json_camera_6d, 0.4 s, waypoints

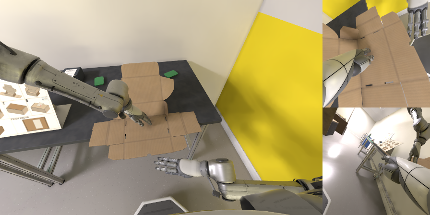R 66 325 626, -41 54 73, -89 -42 -19, 40, tips 30 104 101, 29 155 104, 5 166 110, -19 154 109. L -157 103 655, -40 75 53, -79 2 -62, 40, tips 30 -105 101, 29 -155 104, 4 -165 110, -19 -156 106. Base. Camera 1449, 0 -67 -74
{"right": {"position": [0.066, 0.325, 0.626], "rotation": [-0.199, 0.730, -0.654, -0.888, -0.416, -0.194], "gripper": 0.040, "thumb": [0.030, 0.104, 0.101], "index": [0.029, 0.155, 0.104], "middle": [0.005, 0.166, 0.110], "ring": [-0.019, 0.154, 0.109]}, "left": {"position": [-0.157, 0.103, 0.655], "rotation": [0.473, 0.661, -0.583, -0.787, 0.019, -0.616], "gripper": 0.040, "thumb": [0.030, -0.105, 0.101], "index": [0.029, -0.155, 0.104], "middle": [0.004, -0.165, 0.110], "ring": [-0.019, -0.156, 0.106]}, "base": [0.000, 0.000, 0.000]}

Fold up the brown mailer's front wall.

{"right": {"position": [0.063, 0.294, 0.634], "rotation": [-0.200, 0.728, -0.656, -0.891, -0.414, -0.188], "gripper": 0.040, "thumb": [0.030, 0.104, 0.101], "index": [0.029, 0.155, 0.104], "middle": [0.005, 0.166, 0.110], "ring": [-0.020, 0.157, 0.105]}, "left": {"position": [-0.161, 0.109, 0.659], "rotation": [0.483, 0.654, -0.583, -0.759, -0.020, -0.651], "gripper": 0.025, "thumb": [0.030, -0.104, 0.101], "index": [0.029, -0.156, 0.104], "middle": [0.002, -0.153, 0.122], "ring": [-0.019, -0.155, 0.106]}, "base": [0.000, 0.000, 0.000]}
